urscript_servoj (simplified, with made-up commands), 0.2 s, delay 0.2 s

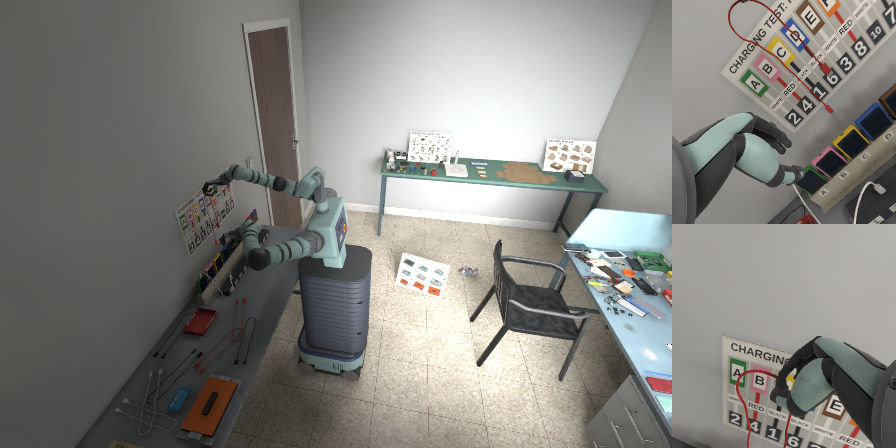R joints 112 20 -42 54 77 -80 94, 644 114 1308, 24 60 -77, 97 -9 23, 0, tips 15 32 90, 16 43 91, 6 37 54. L joints 104 92 -83 135 72 -75 103, 496 240 1106, 34 -1 -94, -94 0 -34, 28, tips 13 -19 105, 18 -60 105, 4 -60 105. Torso joints 236. Base. Camera -360 1462 2147, 18 -81 -55, -98 -22 -1
right: servoj([1.9553, 0.3494, -0.7408, 0.9409, 1.3419, -1.3976, 1.6335])
right: rq_move(255)
right: set_thumb([0.015, 0.032, 0.090])
right: set_index([0.016, 0.043, 0.091])
right: set_middle([0.006, 0.037, 0.054])
left: servoj([1.8105, 1.6035, -1.4497, 2.3562, 1.2625, -1.3080, 1.7904])
left: rq_move(165)
left: set_thumb([0.013, -0.019, 0.105])
left: set_index([0.018, -0.060, 0.105])
left: set_middle([0.004, -0.060, 0.105])
set_torso([0.236])
set_base([0.000, 0.000, 0.0000])

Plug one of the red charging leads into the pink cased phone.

right: servoj([1.9538, 0.3506, -0.7400, 0.9401, 1.3425, -1.3960, 1.6309])
right: rq_move(254)
right: set_thumb([0.015, 0.035, 0.089])
right: set_index([0.017, 0.040, 0.089])
left: servoj([1.8479, 1.4853, -1.4646, 2.3118, 1.3307, -1.4574, 1.8329])
left: rq_move(166)
